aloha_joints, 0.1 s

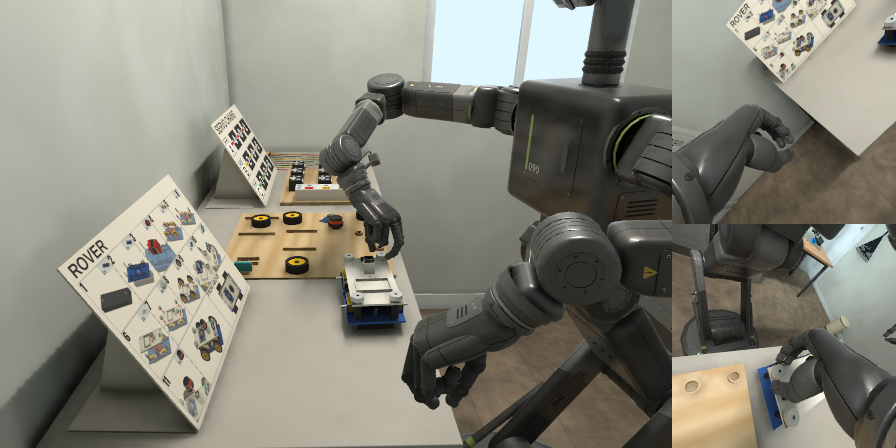R joints 94 47 -109 105 127 -65 -85, 346 -143 91, 0 0 -100, -63 78 0, 31, tips 14 24 125, 24 69 126, 7 70 126, -10 40 66, -21 39 60. L joints 117 85 -122 111 90 -48 0, 428 382 152, 0 0 -100, -91 42 0, 5, tips 15 -37 124, 24 -56 125, 6 -57 125, -10 -40 66, -22 -39 60. Torso joints 336. Base. Camera 641 809 551, -18 -91 -38, -98 20 0
[2.049, 1.488, -2.122, 1.934, 1.575, -0.829, 0.000, 0.05, 0.015, -0.037, 0.124, 0.024, -0.056, 0.125, 0.006, -0.057, 0.125, -0.010, -0.040, 0.066, -0.022, -0.039, 0.060, 1.646, 0.817, -1.906, 1.829, 2.211, -1.142, -1.491, 0.32, 0.014, 0.024, 0.125, 0.024, 0.069, 0.126, 0.007, 0.070, 0.126, -0.010, 0.040, 0.066, -0.021, 0.039, 0.060, 0.336, 0.000, 0.000, 0.000]

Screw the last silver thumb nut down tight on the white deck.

[2.045, 1.487, -2.124, 1.933, 1.574, -0.824, -0.001, 0.05, 0.015, -0.036, 0.124, 0.024, -0.056, 0.125, 0.006, -0.057, 0.125, -0.010, -0.040, 0.066, -0.021, -0.039, 0.060, 1.630, 0.632, -1.887, 1.693, 2.201, -1.456, -1.899, 0.32, 0.015, 0.024, 0.125, 0.024, 0.069, 0.126, 0.007, 0.070, 0.126, -0.010, 0.041, 0.065, -0.021, 0.039, 0.060, 0.337, 0.000, 0.000, 0.000]
